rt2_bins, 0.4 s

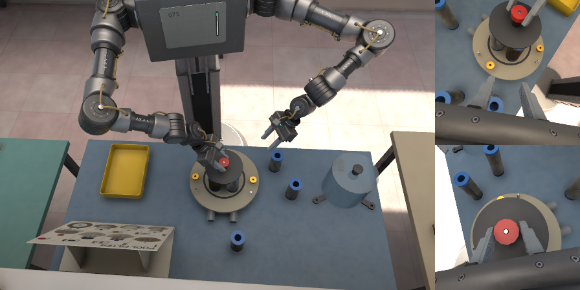R 477 44 192, 21 54 -82, 93 -36 0, 43. L 433 221 229, 13 -53 -84, -97 -23 0, 44. Base. Camera 1050 -32 1319, -50 5 -86, 13 99 -2

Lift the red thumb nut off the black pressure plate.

0 128 128 132 128 128 128 156 128 128 128 128 128 128 153 128 128 128
